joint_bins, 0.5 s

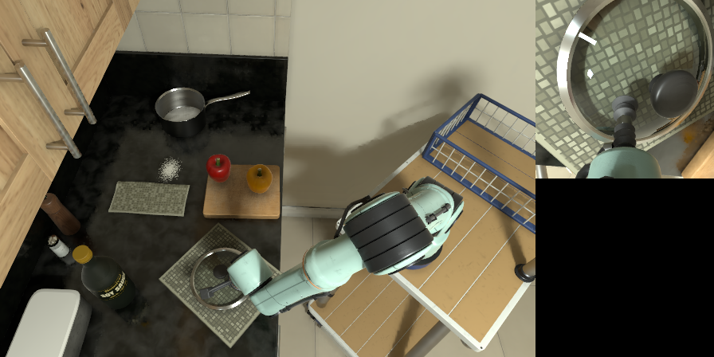R joints -5 43 -24 123 -10 9 -2, 698 -303 37, 6 -33 -94, -1 -94 33, 0. Camera 871 20 1010, -40 -43 -81, -74 67 1

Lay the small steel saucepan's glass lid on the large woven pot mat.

130 131 130 127 128 128 128 0
